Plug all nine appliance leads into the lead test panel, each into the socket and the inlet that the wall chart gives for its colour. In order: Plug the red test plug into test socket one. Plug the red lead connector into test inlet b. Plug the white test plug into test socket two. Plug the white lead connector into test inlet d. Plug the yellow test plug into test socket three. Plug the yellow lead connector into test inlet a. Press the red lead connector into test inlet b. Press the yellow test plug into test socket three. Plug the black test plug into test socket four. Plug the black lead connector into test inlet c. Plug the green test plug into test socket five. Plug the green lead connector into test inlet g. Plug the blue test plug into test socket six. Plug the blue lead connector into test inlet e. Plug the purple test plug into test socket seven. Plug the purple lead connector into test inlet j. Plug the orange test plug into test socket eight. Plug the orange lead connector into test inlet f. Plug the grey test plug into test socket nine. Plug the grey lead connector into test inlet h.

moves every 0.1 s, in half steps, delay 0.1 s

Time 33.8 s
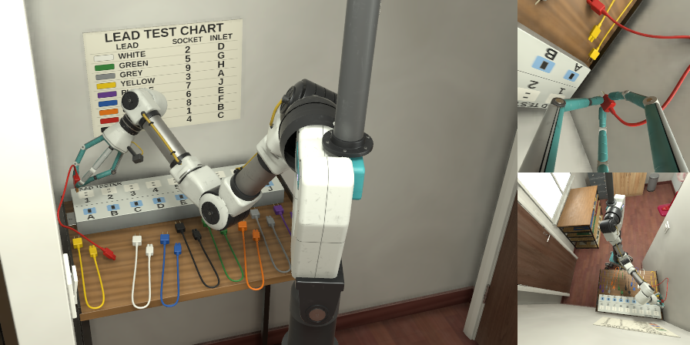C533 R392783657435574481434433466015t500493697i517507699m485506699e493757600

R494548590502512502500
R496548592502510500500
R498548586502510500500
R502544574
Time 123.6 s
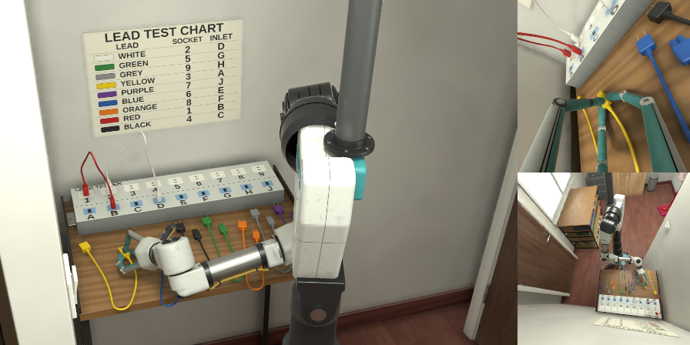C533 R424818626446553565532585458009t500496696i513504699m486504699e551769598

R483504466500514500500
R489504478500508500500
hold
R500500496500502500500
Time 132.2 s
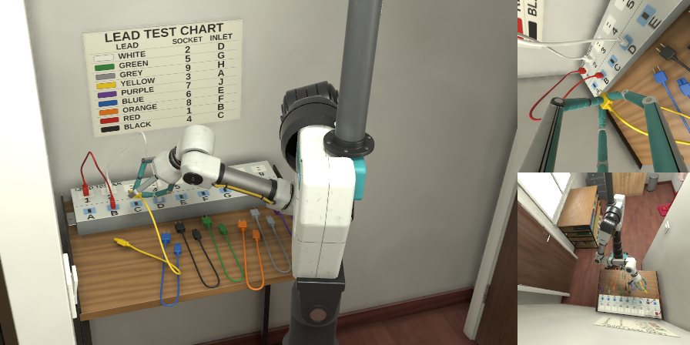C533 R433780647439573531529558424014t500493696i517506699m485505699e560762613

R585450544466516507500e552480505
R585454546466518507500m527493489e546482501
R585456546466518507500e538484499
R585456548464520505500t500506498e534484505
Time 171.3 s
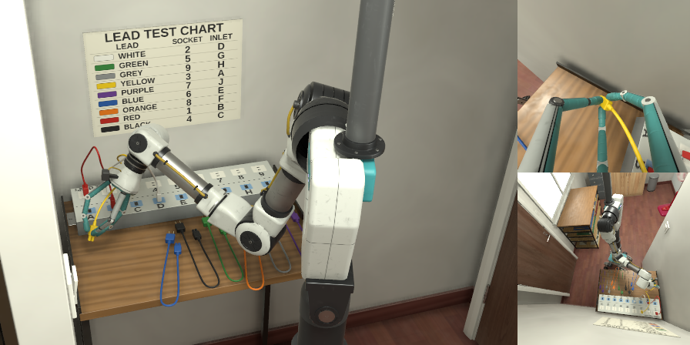C533 R406796621450581470461510592012t500492696i513504697m485504698e515766592

R496484516542428513500
R496484518540426513500
R497486522538426513500
R495488526538426513500
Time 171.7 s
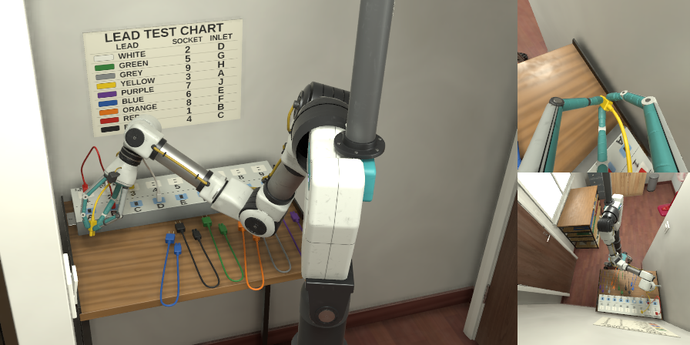C533 R406795624456585471427486567012t500492696i513505697m485504698e516763605

R493490528536426513500m523495491
R491492532536424513500t500510497i478490492m524491491
R489492536534424513500
R483494548530428513500i477490491m524490491
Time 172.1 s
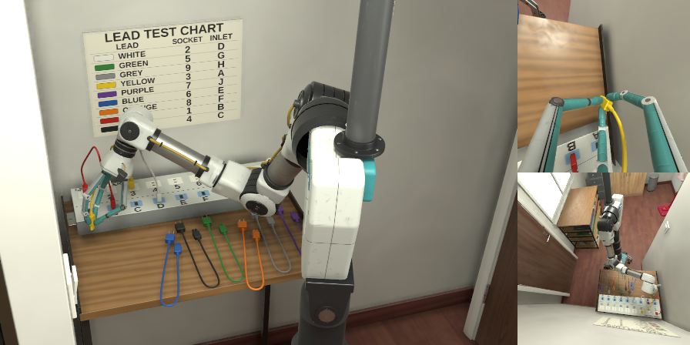C533 R405794629462588472409469527011t500493695i513505698m485504698e515757618

R478496567526434511500t500510497
R476502589520450510500
R474510609m525491490
R479518611506488504500t500511496i476489491m525490490
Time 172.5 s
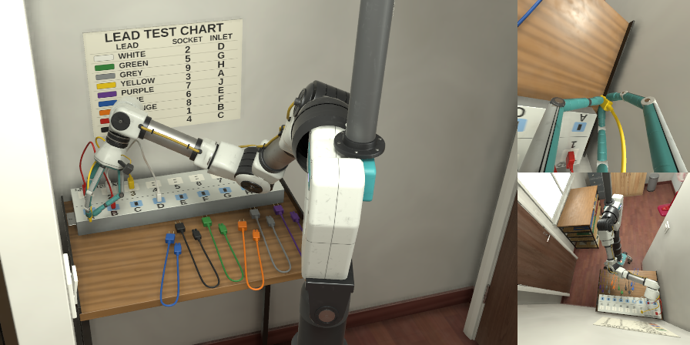C533 R402794639467590472409462485011t500493696i513505698m485504698e511747629

R482522600
R488524580
R489522558
R495516536
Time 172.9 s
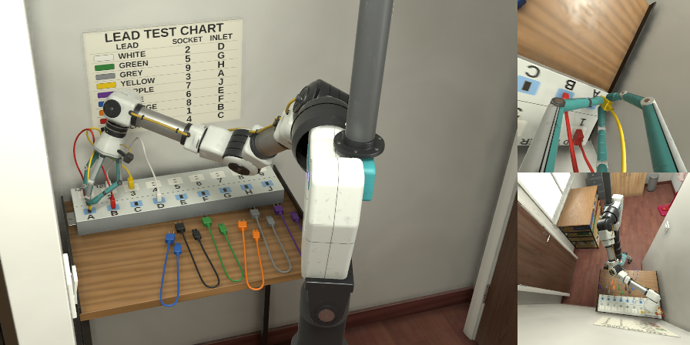C533 R398798657467590472410461479011t500493696i513505698m485503698e503739634

R496508518
hold
hold
hold
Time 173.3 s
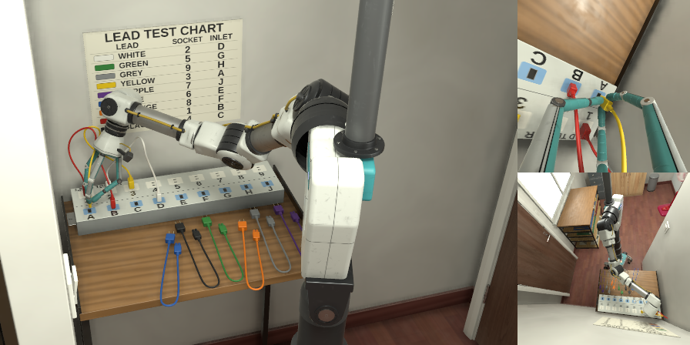C533 R396800662467590473410461479011t500493696i513505698m485503698e500736634

R502504498502502500500
R500510498502504500500
R500516498502504500500
R500516498502504500500
R500514498
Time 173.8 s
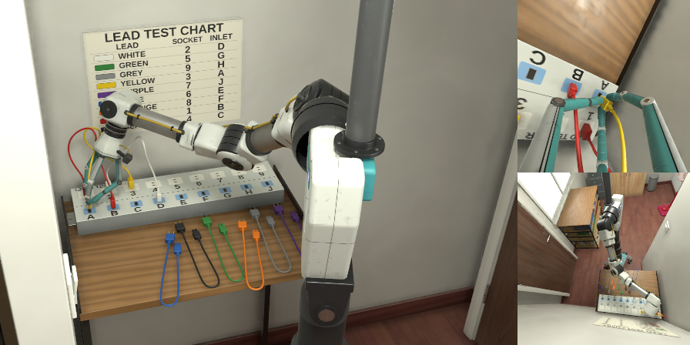C533 R396802662467591474410461480011t500493696i513505698m485503698e500737634

R502512498
R502508498500502500500
R502506498
R502506496
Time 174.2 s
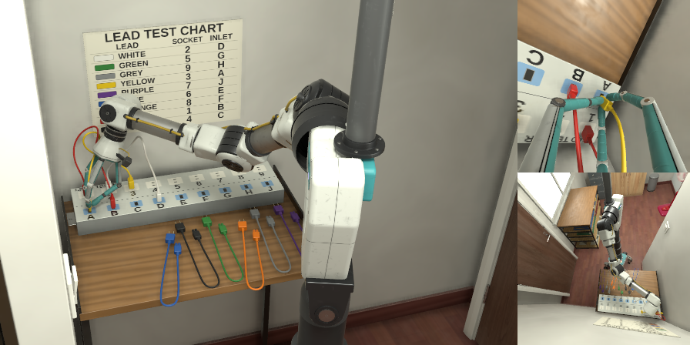C533 R396804662467591475409462481011t500494696i513505698m485503698e500737633

R502508496
R502508498
R502510498
hold
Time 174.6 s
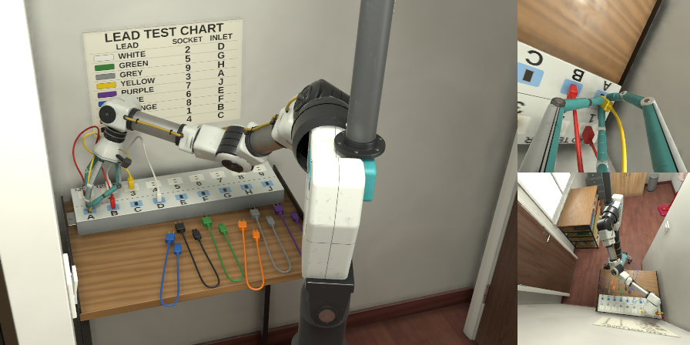C533 R396805662467591476409462482011t500494696i513505698m485504698e500737633

hold
hold
R502502496
R504496496
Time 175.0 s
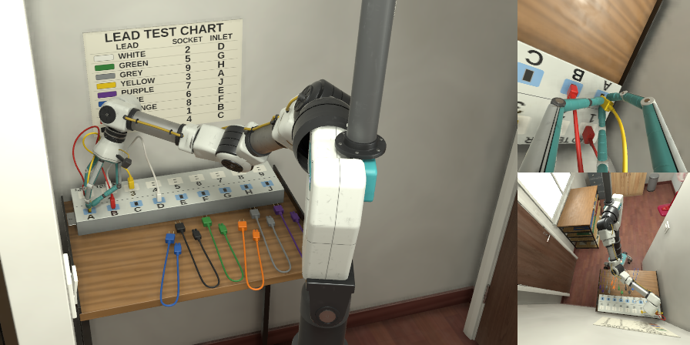C533 R396805663467591476409462482010t500494696i513505698m485504698e499737633

R504494496
R506496496
hold
R506498498
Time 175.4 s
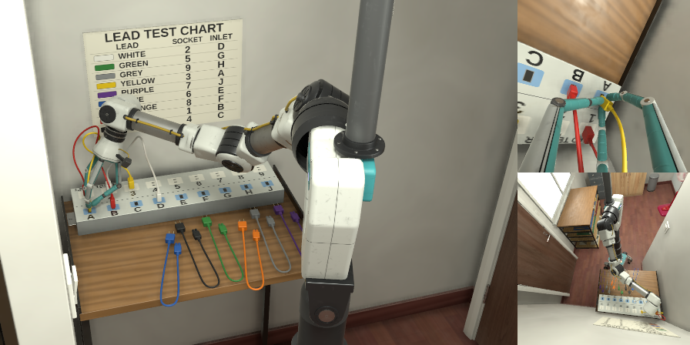C533 R396804662467591476409462482010t500494696i513505698m485504698e500737633

R504500498
R502502500
R502504498
R502504498
R502506498
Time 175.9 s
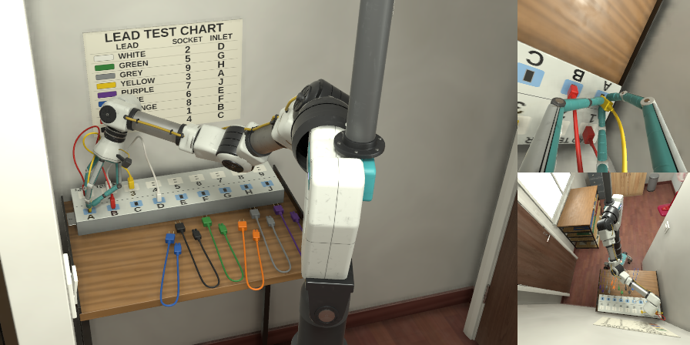C533 R396805662467591476409462482010t500494696i513505698m485504698e500737633

hold
R504506498
hold
hold
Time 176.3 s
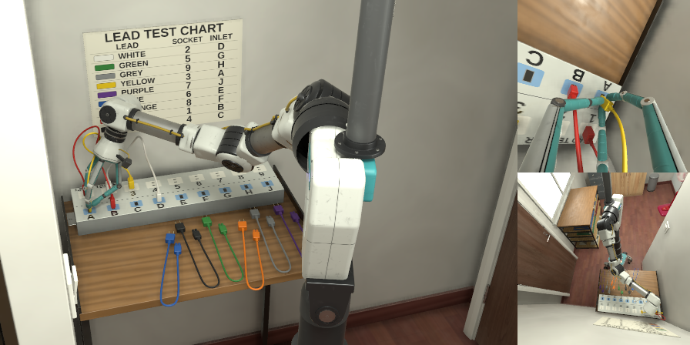C533 R396805662467591476409462482010t500494696i513505698m485504698e500737633

R504498498
R504492496
hold
R504494494
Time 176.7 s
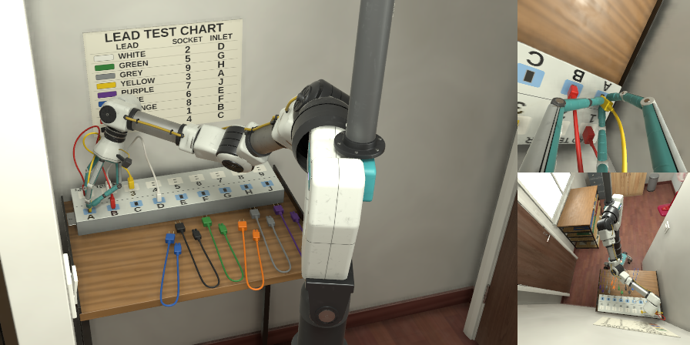C533 R396804662467591476409462482010t500494696i513505698m485504698e500737633

R504498494
hold
R502502496
R502502496
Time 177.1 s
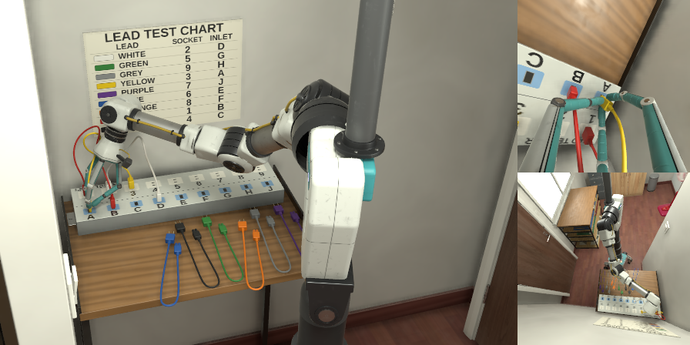C533 R396804662467591476409462482010t500494696i513505698m485504698e501738633

R502504496
R502506496
R502508496
hold
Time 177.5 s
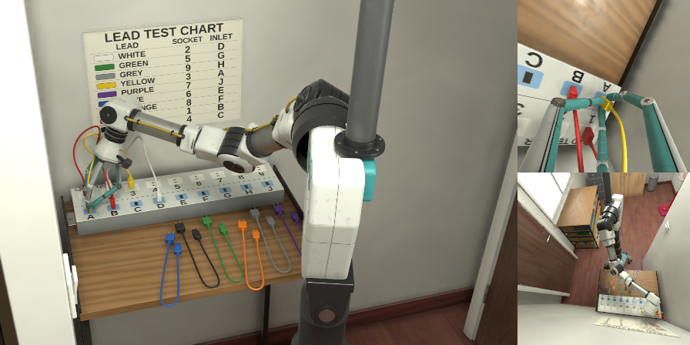C533 R396805662467591476409462482010t500494696i513505698m485504698e501738633

hold
R504500496
R504494498
R504492498
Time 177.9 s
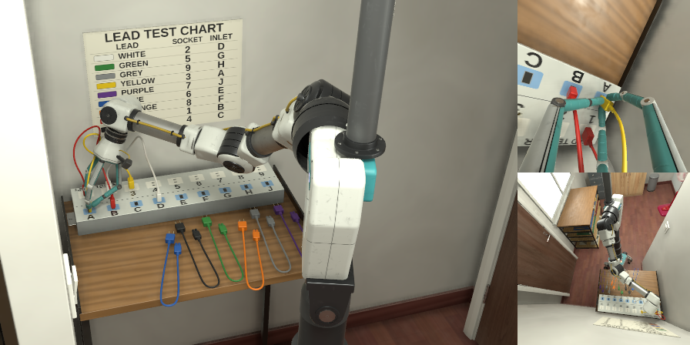C533 R396805662467591476409462482010t500495695i513505699m485504698e501738633

R506494500
hold
R506496500
R504498498
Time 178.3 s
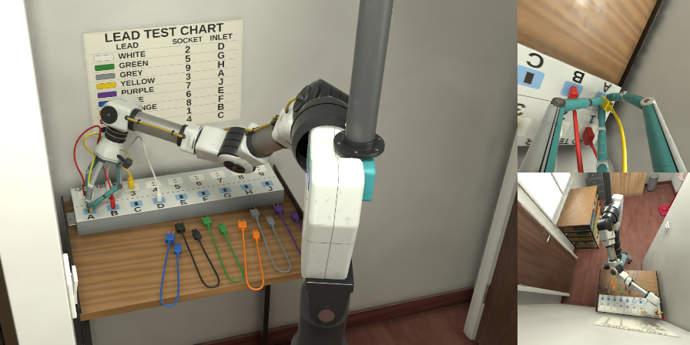C533 R396805662467591476409462482010t500494696i513505699m485504698e501738633

R502500498
R504504498
R504506498
R504508500
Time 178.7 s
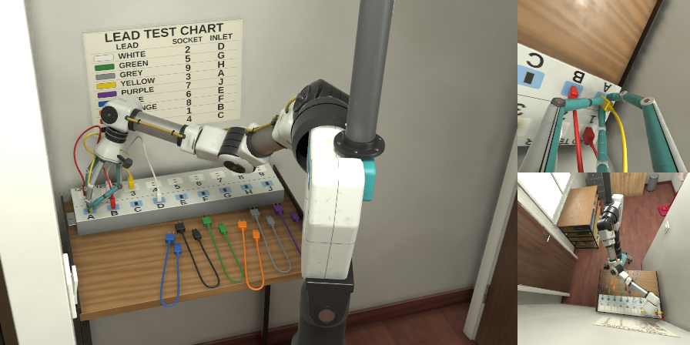C533 R396805662466591476409462482010t500494696i513505699m485504698e501738633

hold
hold
hold
R504500498
